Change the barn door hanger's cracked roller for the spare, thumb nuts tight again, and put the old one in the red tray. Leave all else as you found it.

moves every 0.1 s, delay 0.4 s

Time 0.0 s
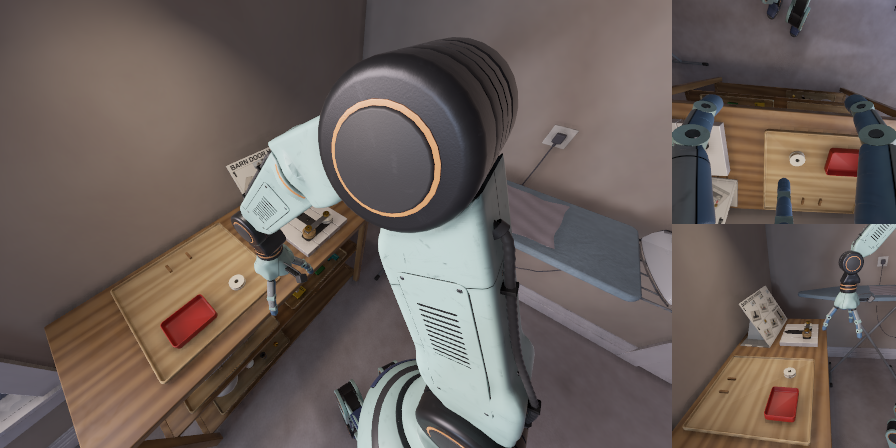C549 R462642324500600500409500459142t500418647i571541647m429541647e513518288

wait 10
B504502500
B515508500
B528515500
B540521500
B547525500
B549526500
B545524500
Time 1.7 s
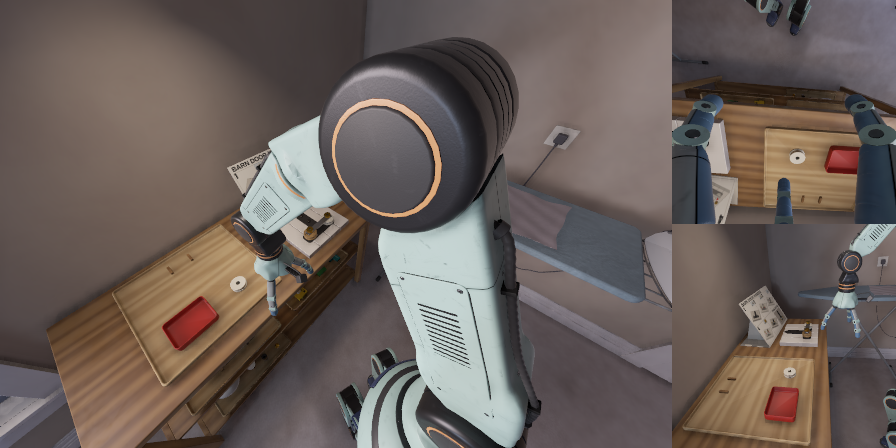C549 R461642325500600500409500458142t500418647i571541647m429541647e512519289

B537520500
B525514500
B511506500
hold
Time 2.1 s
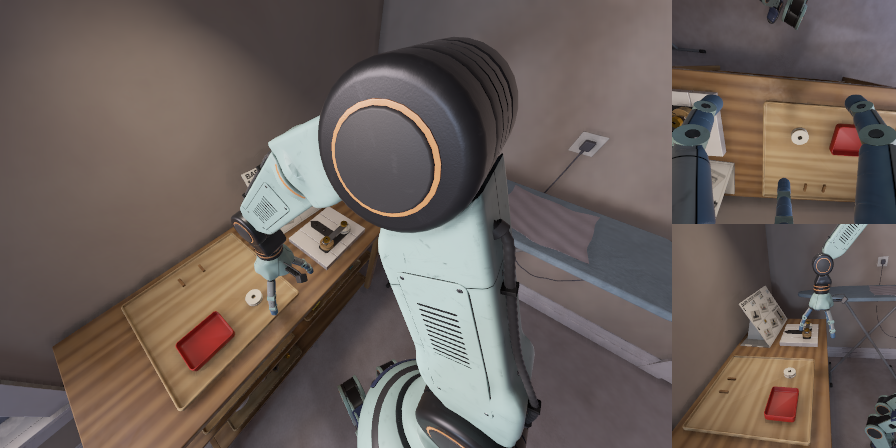C549 R461644324500600500410500457142t500418647i571541647m429541647e515521287

hold
hold
hold
hold
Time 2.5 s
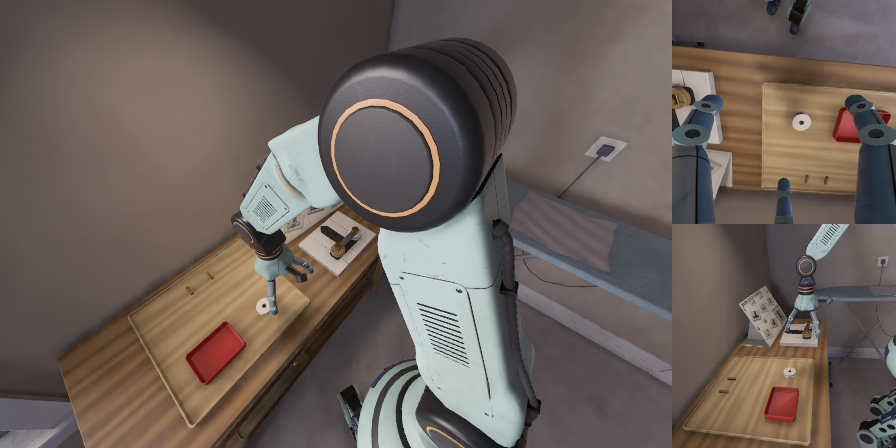C549 R460642324500600500409500459142t500418647i571541647m429541647e511518287

hold
hold
R504502505500504500500t500503501i496498501m504498501
R509504511500508500500t500511504i485492505m515492505
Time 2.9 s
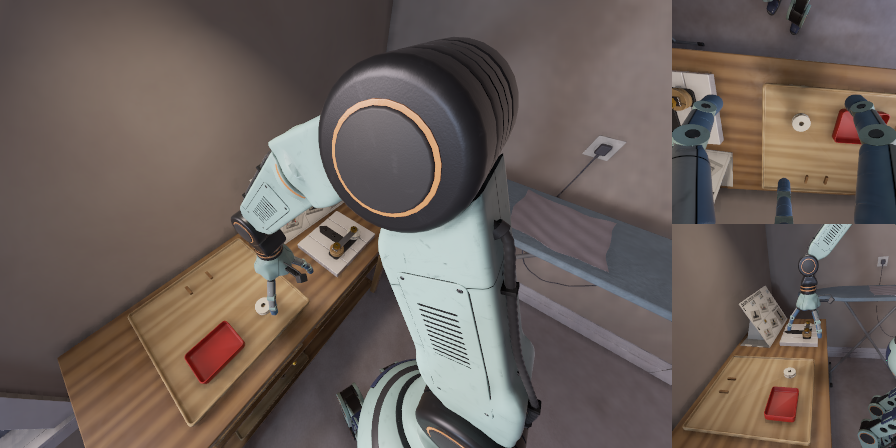C549 R466643321500600500409500458142t500418647i571541647m429541647e517520285

R512505515500510500500t500506502i492495503m508495503
R514506517500511500500t500520504i475485505m525485505
R516507519500512500500t500498497i504502496m496502496
R517508521500514500500t500496497i507504496m493504496
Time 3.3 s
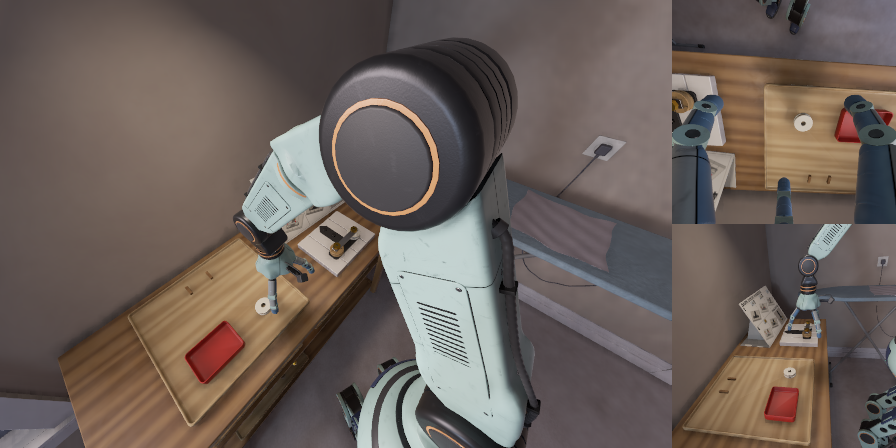C549 R467644322500600500408500462142t500420647i569540647m431540647e517520286

R518509522500515500500t500493496i511506495m489506495
R518509523501515500500t500503498i502501497m498501497
R519509525501516499500t500507499
R520510526500517499500t500509500i497498500m503498500
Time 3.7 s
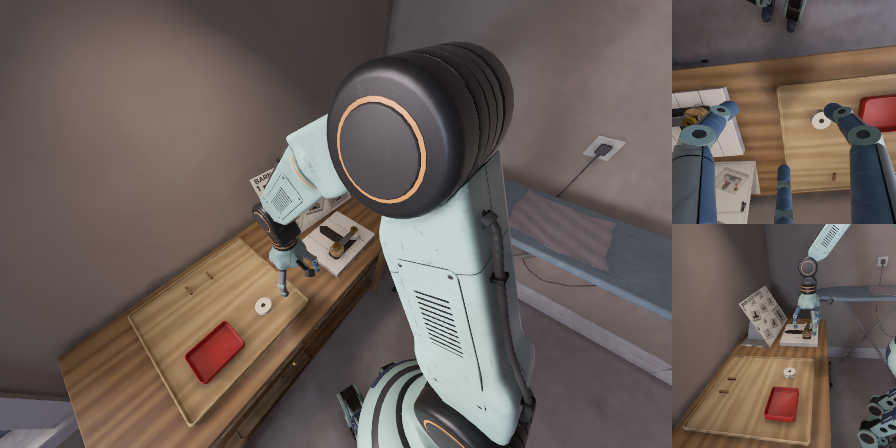C549 R473647330500600500402500478115t500431649i555532651m445532651e518521289

R520510526500517500500t500505500i496498500m504498500
R520509526501517500500t500508500i495498500m505498500
R520509525501517500500i496498500m504498500
R520509525500517500500t500505500i491495500m509495500
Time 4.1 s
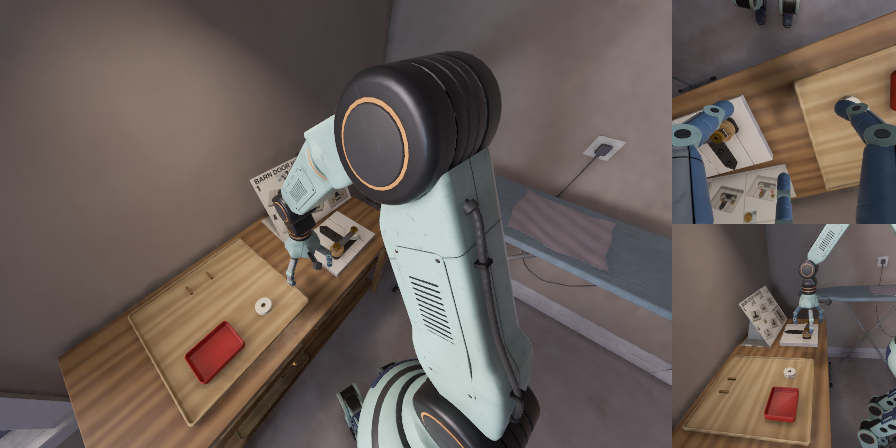C549 R481651340500600500400500502123t500432646i561535646m439535646e519523295

R520509525500517500500t500505500i496497500m504497500
R520509524500516499500t500506500i492495500m508495500
R519509523501515499500i496497500m504497500
R517509522501514500500t500506500i496498500m505498500
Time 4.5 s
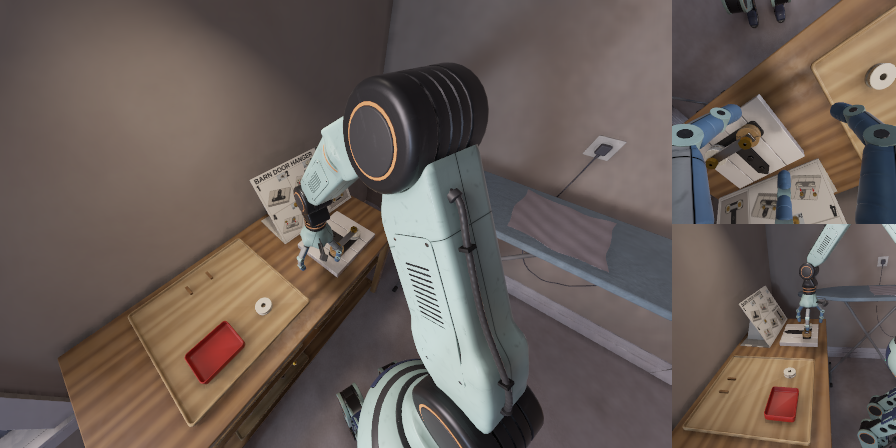C549 R490655351500600500404500528111t500440646i556533647m444533647e521527302

R516508520500513500500i495498500m505498500
R515506518500512500500t500504500i495498500m505498500
R513505515501510500500t500499500i496497500m504497500
R510505512501508500500t500502500i496498500m504498500
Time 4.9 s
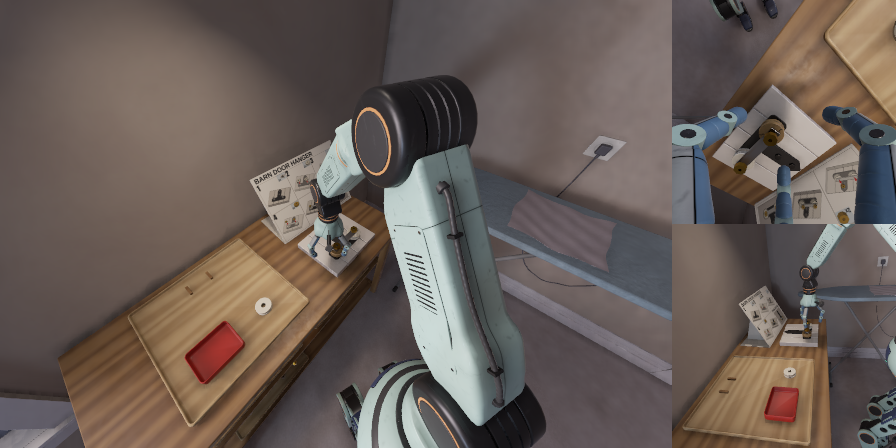C549 R498659362500600500413500550095t500446646i548528647m451528647e523531309

R506503507500505500500t500512499i485491498m515491498
Rt500502500i499499500m501499500
hold
hold
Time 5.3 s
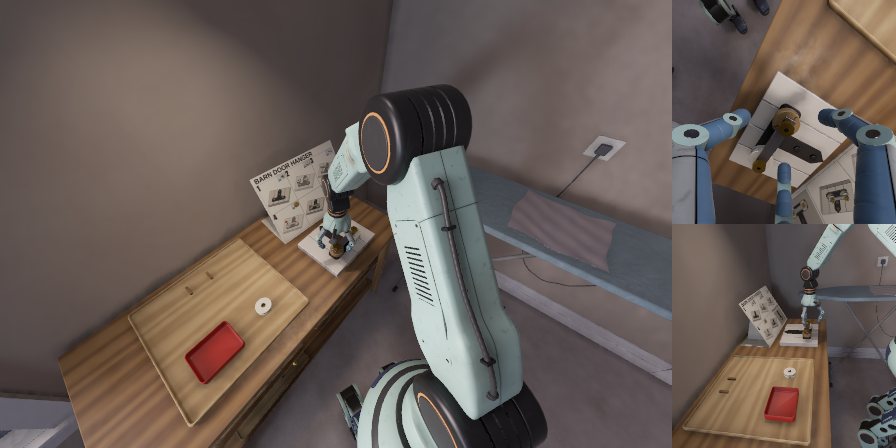C549 R504661369500600500423500564086t500449647i544525647m456525647e525535314

hold
R499503502t500501500i499500500m501500500
R498505505t500504500i497498500m503498500
R498507506t500511499i486492498m514492498
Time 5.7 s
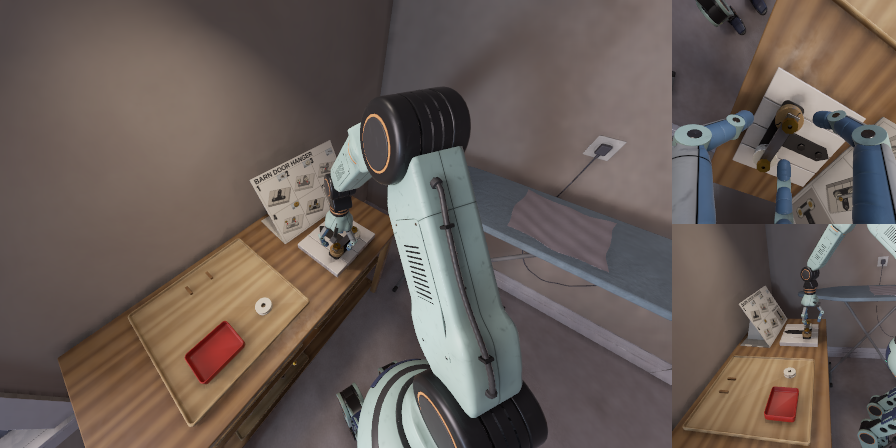C549 R505662370500600499425500566078t500452646i540523646m460523646e526536315

R498508507t500504500i496498500m504498500
R497508508501499499500t500508499i491495499m509495499
R497509507t500517496i481489494m519489494
R497510506t500504500i495497500m505497500
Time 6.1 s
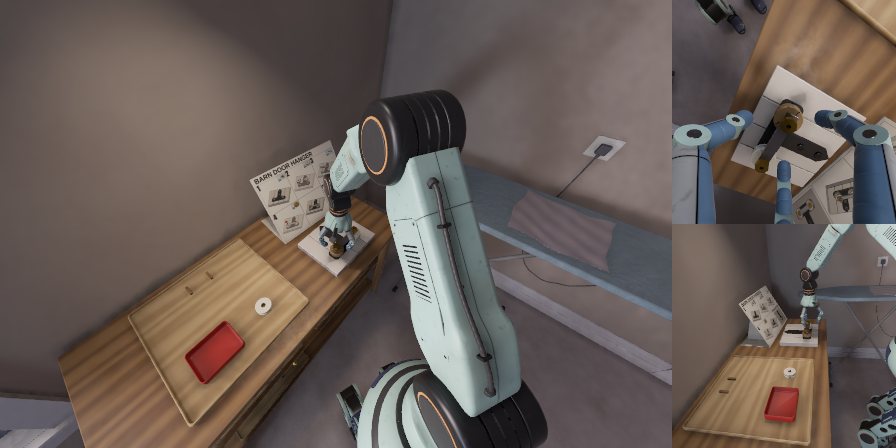C549 R505663372500600499425500566076t500454647i540523647m460523647e526537316

R497511506t500510498i487493497m512493497
R498512504t500494502i509505503m491505503
R499511503t500497501i506504502m493504502
R500510501500499500500t500496502
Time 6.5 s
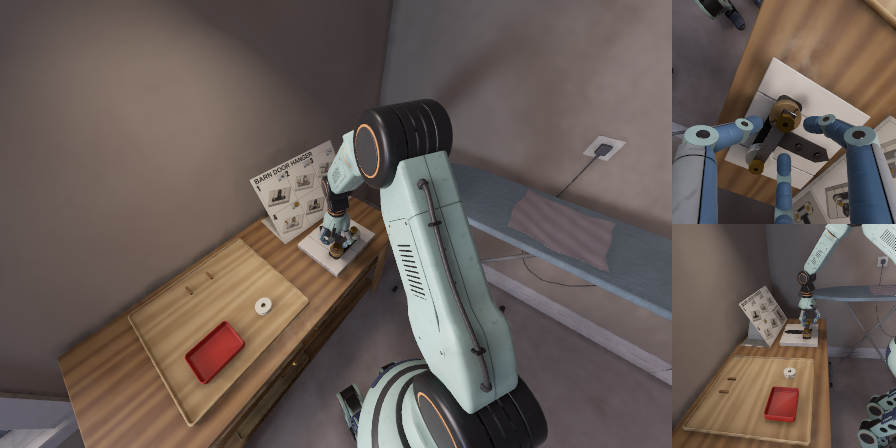C549 R504667375501600500424501565043t500468644i524514644m476514644e524540319

R500508500t500499501m497502501
hold
hold
R500500500
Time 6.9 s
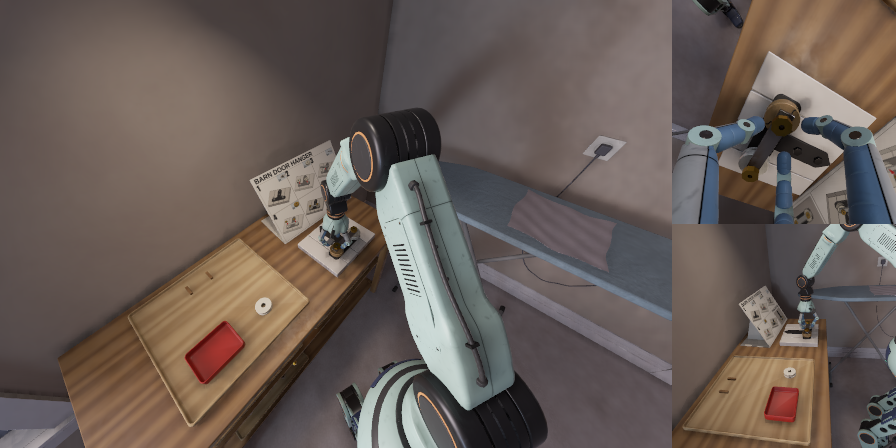C549 R503672376501600500424501565050t500466646i528516646m472516646e523544322

hold
R500501500
R501502500t500505499i494496499m506496499
R502504500t500503500i498499500m502498500
R502505501t500511497i487492496m514492496
R501506501500500501500t500500501i500500501m501500500
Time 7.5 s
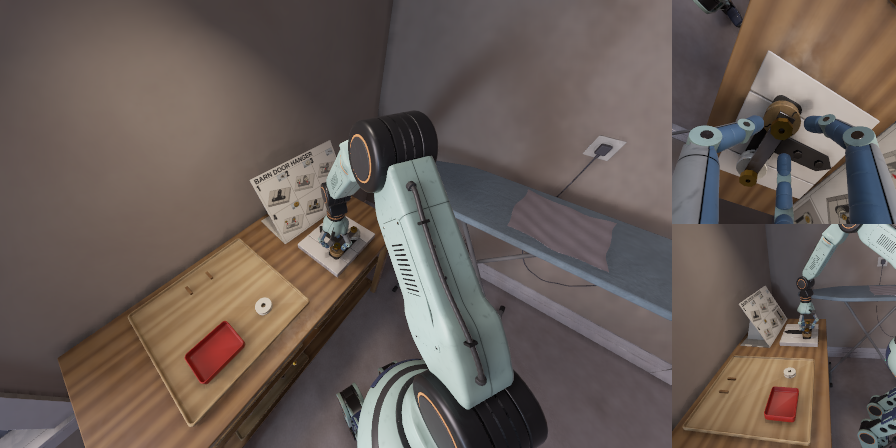C549 R503674376501600500423501564053t500465646i529517646m470517646e523545323

R501506501t500507498i491495497m509495497
R502505500t500497502i504502502m495503502
R501505500t500499501i502501501m497501502
R500505500
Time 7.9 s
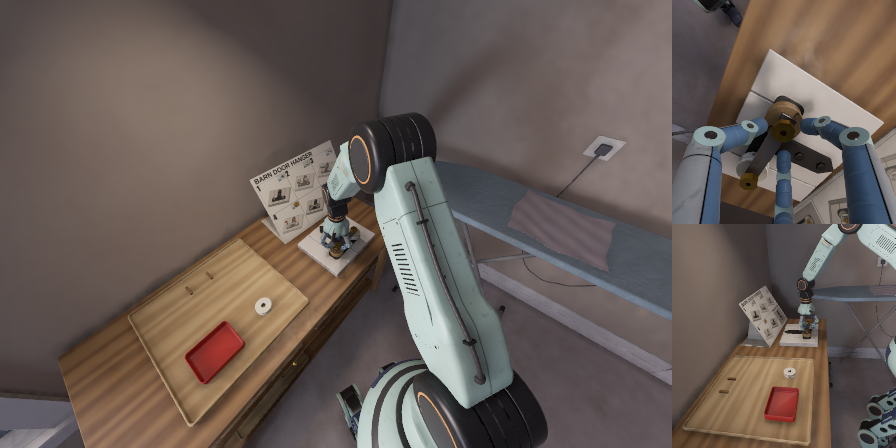C549 R504675377501600500423500564037t500472645i522513645m477513645e523546323

R500505500i502501501m498501501
hold
hold
R500501500t500501500i499500500m500501500
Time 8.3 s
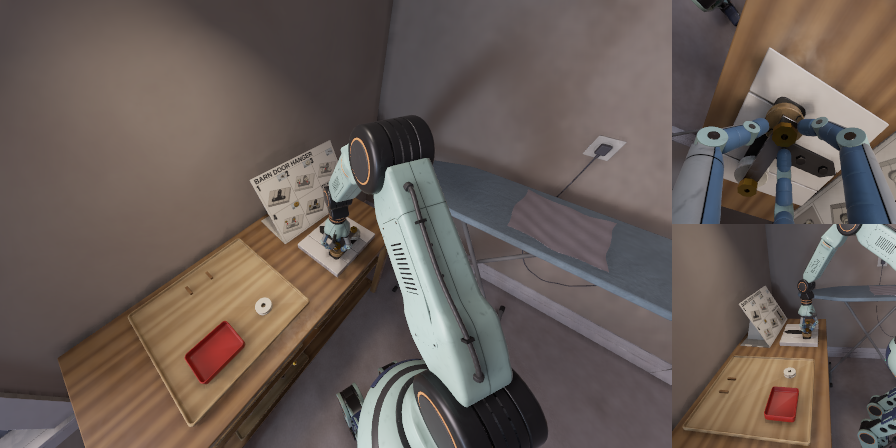C549 R504678377500600500423500564040t500471647i523514646m476514646e523548325

R500500500t500507498i492495497m508496498
Rt500516494i481489491m518490492
Rt500523490i473484485m527484485
R500499500t500495502i505503502m495503502
Rt500493503i507504503m491505504
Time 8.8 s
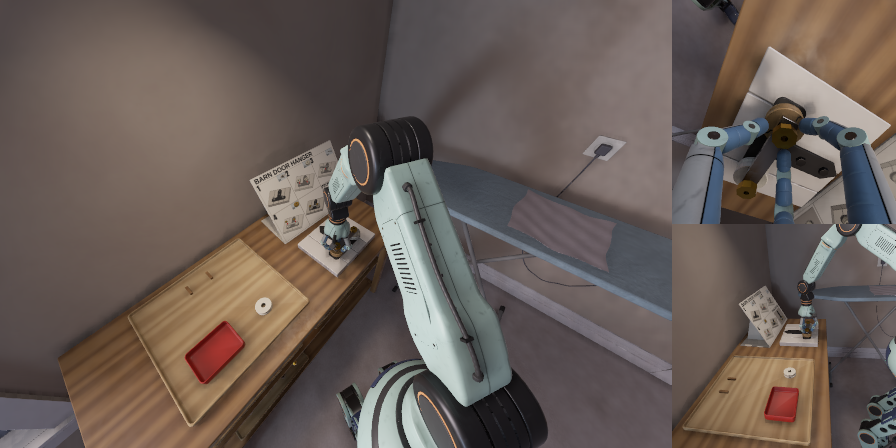C549 R504678377500600500424500564040t500472647i524514646m476514646e523548325

Rt500496502i503502502m495503503
Rt500504499i495497499m504498499
Rt500510496i488493495m512493495
Rt500504500i497498500m503499500
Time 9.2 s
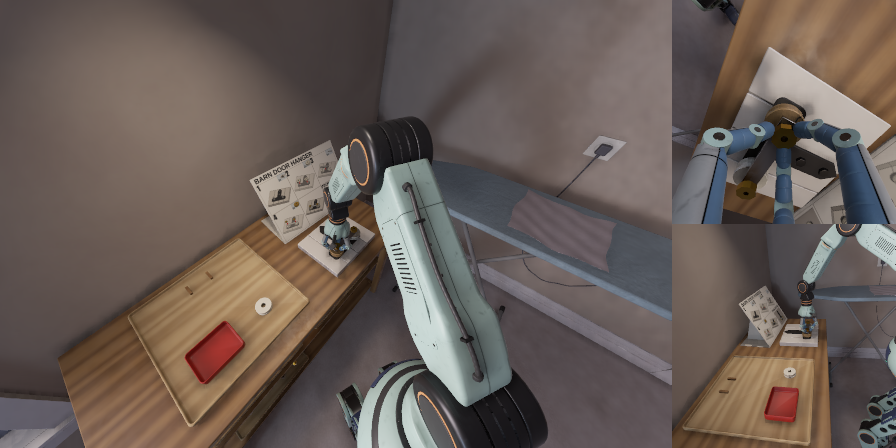C549 R504678377500600500423500564027t500478645i519511645m483510644e523548325

Rt500498501i502501501m497502502
Rt500501500i496498499m502499500
Rt500506497i490495495m508496496
Ri491495496m508496496
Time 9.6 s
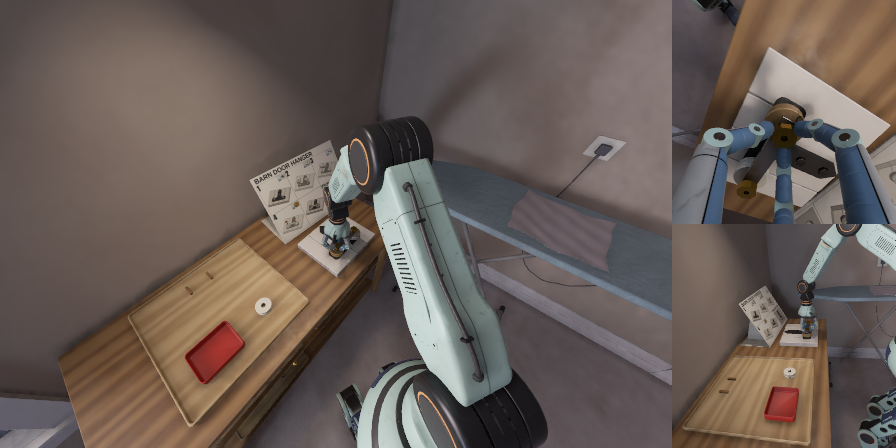C549 R504678377500600500423500564025t500479645i518510645m483509644e523548325

Rt500504498i494496497m505497497
Rt500505498i493496497m506497497
hold
Ri492496496
Rm507496497
Ri491495496
Rt500506498
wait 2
Ri490495496m508496497
Rt500507497m508496496
Ri490494495
Rm509495496
Ri489494495
R500500500500497500500m509495495
R500500500500491500500t500508497
R500500500500486500500
R500500500500484500500
R500500500500484500500
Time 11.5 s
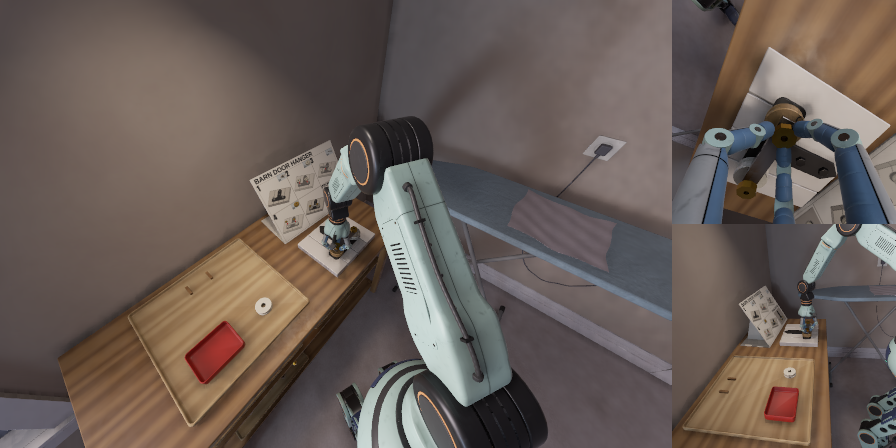C549 R504678377500600500423500564024t500479645i518510645m484509645e523548325

R500500500500485500500
R500500500500485500500i490492495m511496495
R501500500500484500500t500505498i492493496m509498497
R501500500501484500500t500504499i494494497m507499498
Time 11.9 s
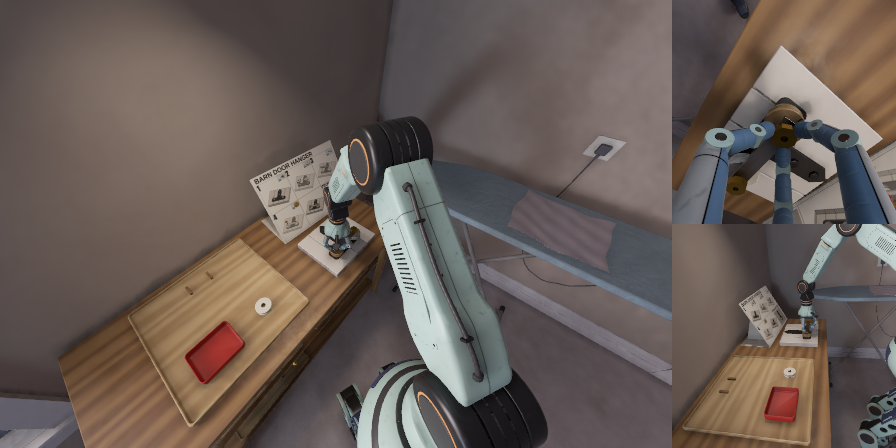C549 R504678377500600500413500550024t500480645i517511645m483508645e523548325

R500500500501485500500
R500500500500485500500t500505498i492493496m508497496
R500500500499485500500t500506497i491493495m509497495
R501500500500485500500
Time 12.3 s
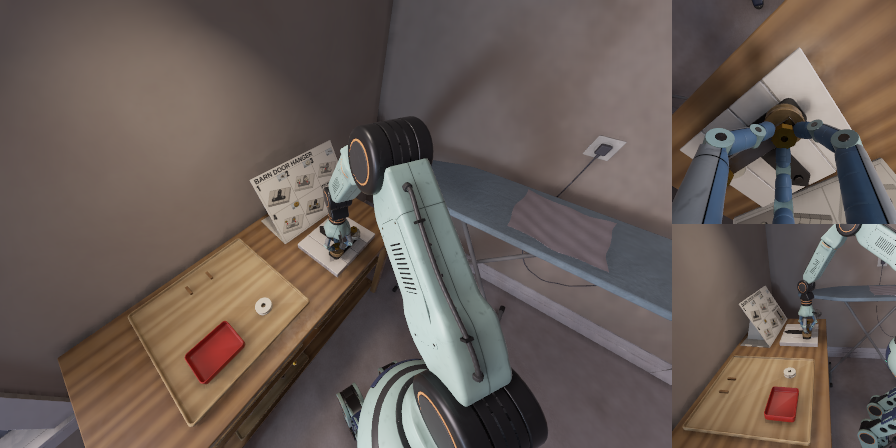C549 R504678377500600500404500528024t500480645i517511645m484509645e523548325

R500500500500485500500
R500500500500484500500i490492495m510496496
R500500500500484500500t500507498
R500500500500485500500t500507497m511496495
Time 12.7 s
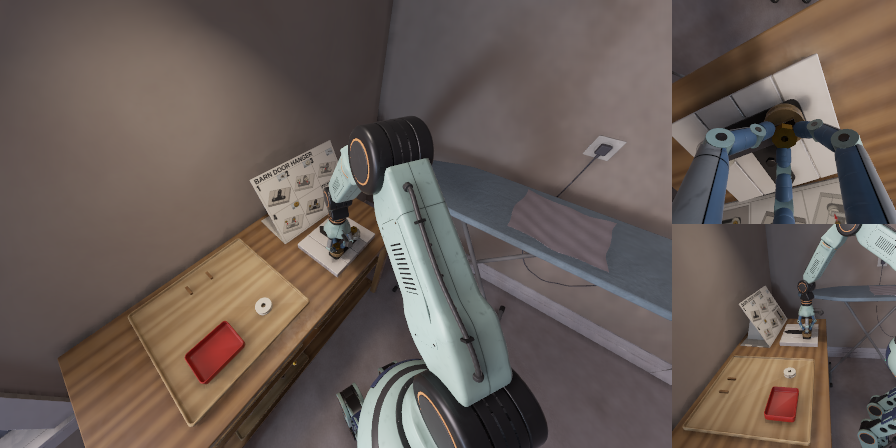C549 R504678377500600500400500505024t500480645i518511646m484509645e523548325

R500500500500485500500
R501500500501488500500i489492495
hold
hold
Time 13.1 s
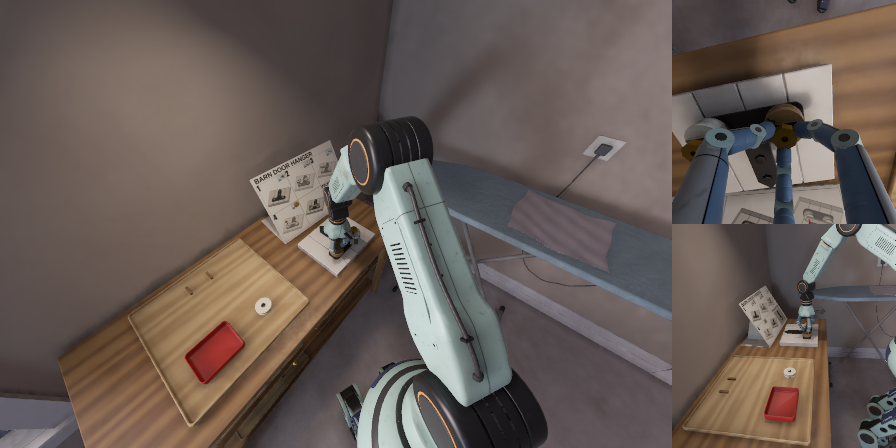C549 R504678377500600500402500482024t500480645i518511645m484509645e523548325

hold
R500500500500493500500
R500500500500480500500
R500500500500472500500
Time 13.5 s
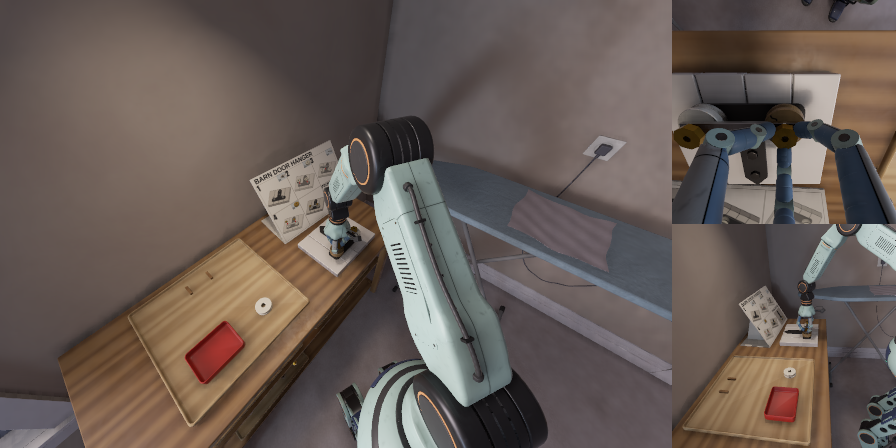C549 R504678377499600501406500466024t500480645i518511646m484510645e523548325

R500500500500470499500
R500500500500469499500
R501500500500469500500
R500500500500469500500
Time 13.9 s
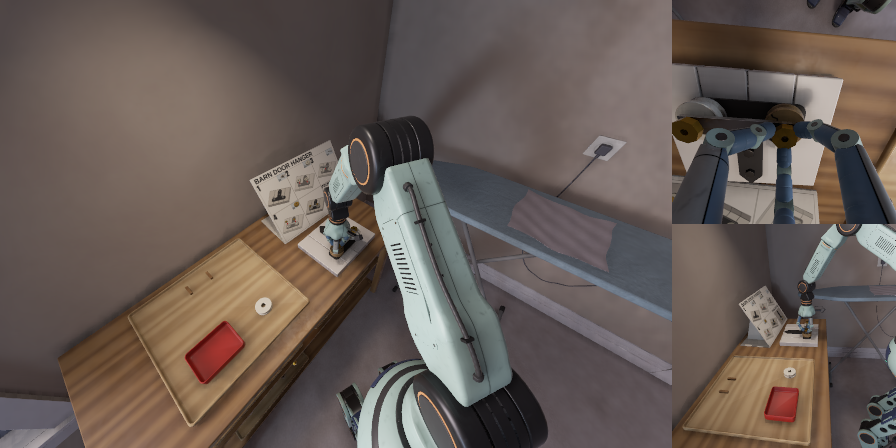C549 R504678377499600501411500454024t500480645i518511646m484509645e523548325

R500500499500469500500i490491494
R500500500500469500500
R500500500500476500500
R500500500501488500500
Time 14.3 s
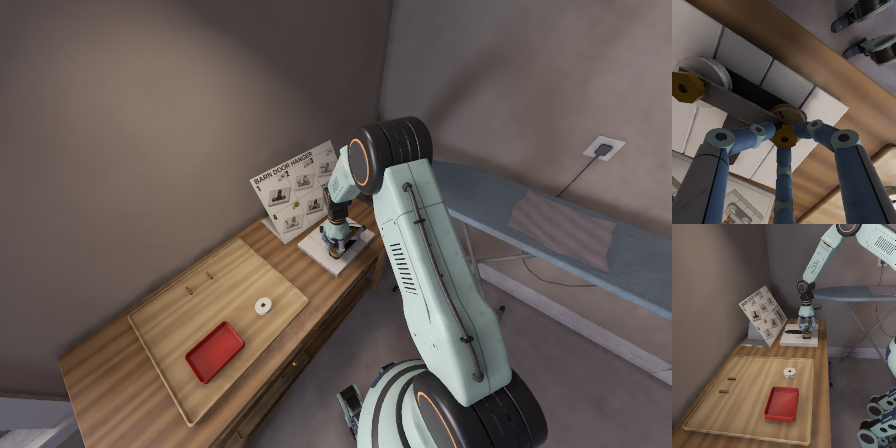C549 R504678377500600500441500419024t500480645i517511645m484509645e523548325

hold
hold
hold
hold
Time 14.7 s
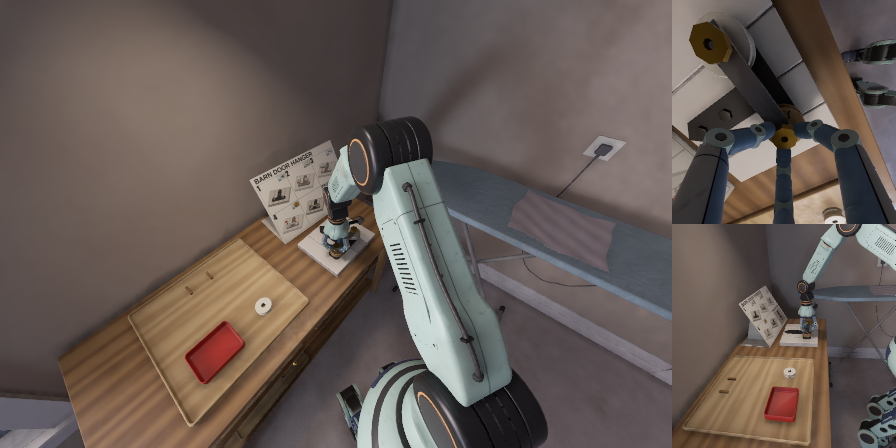C549 R504678376500600500480500402024t500480645i517511645m483509645e523548325

R500499500
Rm512497495
R500499500
R500500500
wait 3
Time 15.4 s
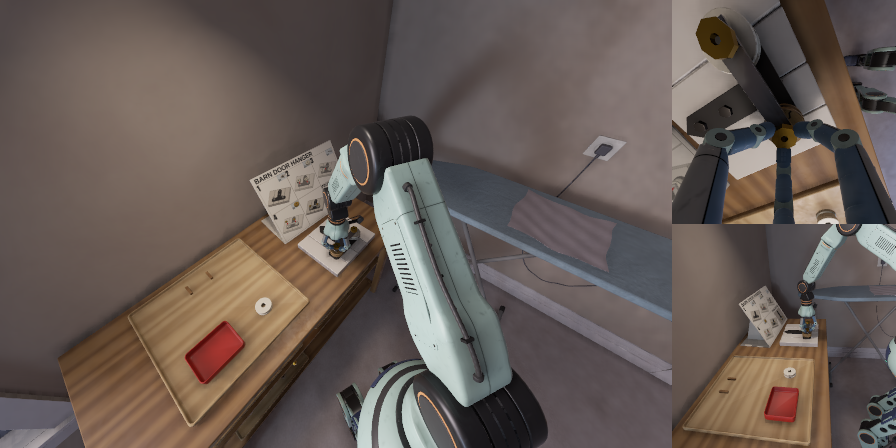C549 R504678376500600501482501402024t500480645i517510645m484509645e523548325

hold
hold
hold
hold
hold
Ri489493494m509494495
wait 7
R500500500t500504499i494496498m506497498
Rt500501500i499500500m501500500
Rt500498500i502501500m498501500
Rt500496500i503502500m497502500
Ri503502500m497502500
hold
Rt500497500i503501500m496502500
Rt500497501i503501501m496503501
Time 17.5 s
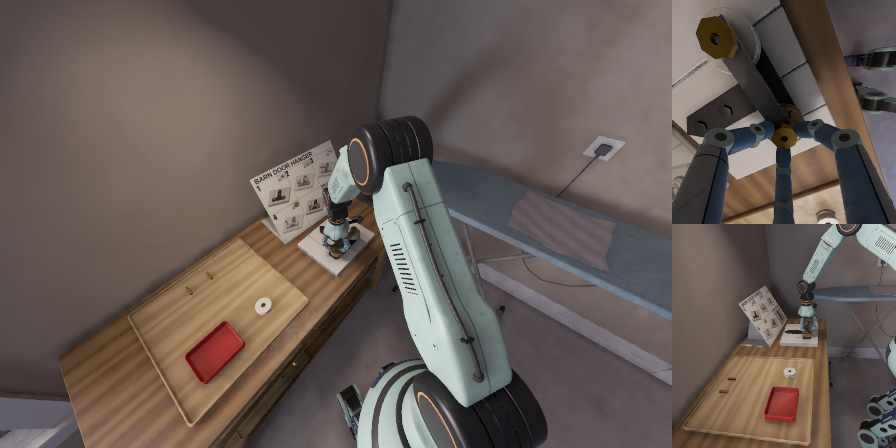C549 R504678376500600501482501402026t500479646i519511646m482509645e522548325

Rt500497501
Ri502501501
Rm498501501
Rt500499500
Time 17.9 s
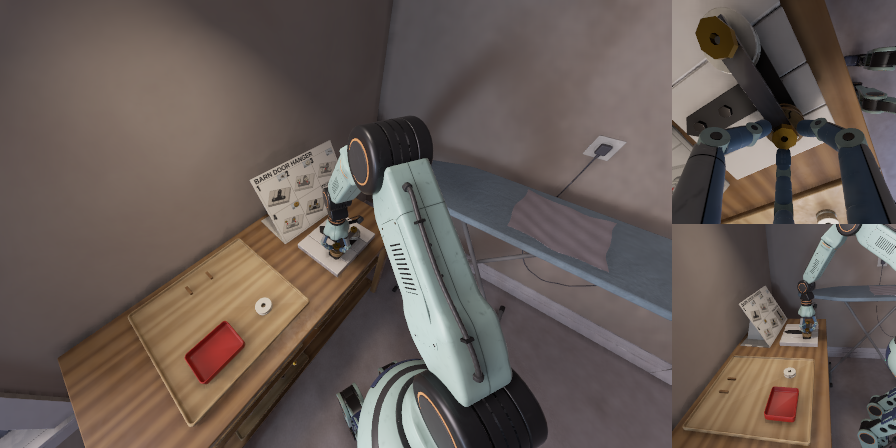C549 R504678376500600501482501402034t500475646i522513646m479511645e523548325

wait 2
R500500500500506500500
R500500500500518500500
R501500500500527500500
R501500500500530500500
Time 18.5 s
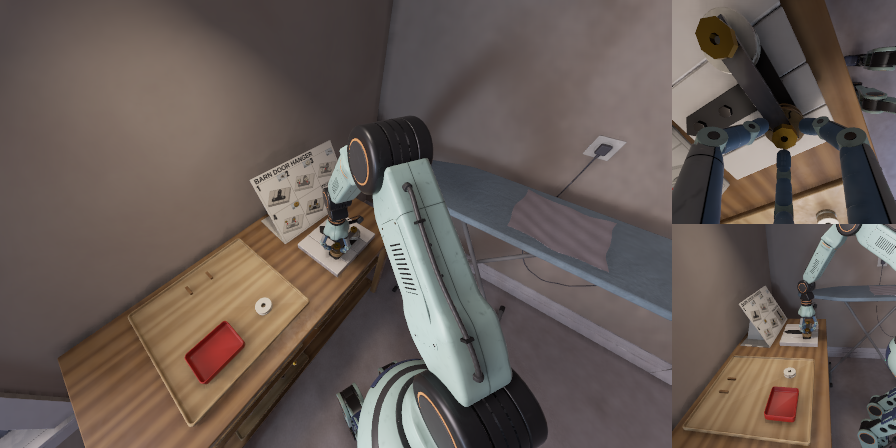C549 R504678376500600501482501402041t500471646i524514647m475514647e522548325

R500500500500531500500
R500500500500531500500
R500500500500531500500
R500500500500531500500
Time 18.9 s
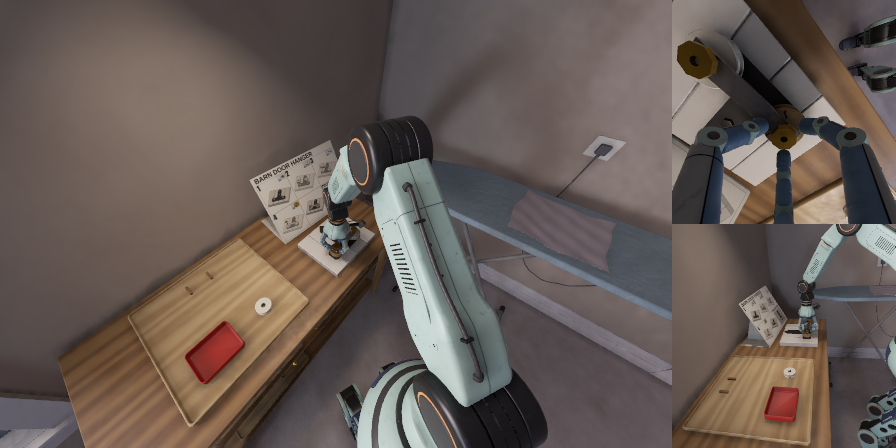C549 R504678376500600501455501411041t500471646i524514647m475514647e523548325

R500500499500530500500
R500500499500531501500
R500500500500531501500
R501500501499531500500
